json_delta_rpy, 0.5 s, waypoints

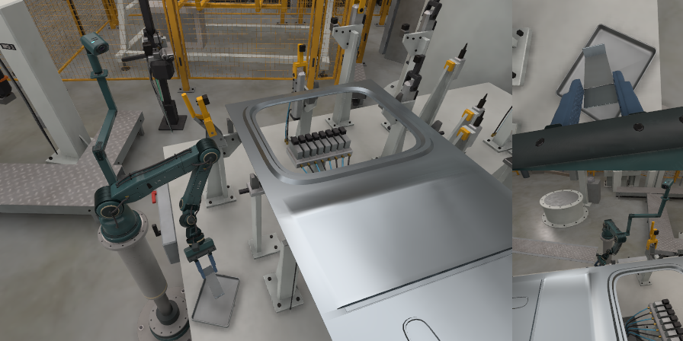R 265 -171 136, 15 -66 -74, -98 -22 0, 39. Camera 278 -788 1237, 21 69 -69, 95 -30 -1

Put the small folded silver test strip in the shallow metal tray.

{"arm": {"position": {"x": 4.6, "y": -23.9, "z": -46.8}, "rotation": {"roll": -9.5, "pitch": -1.8, "yaw": -6.4}, "grip": 0.27}}
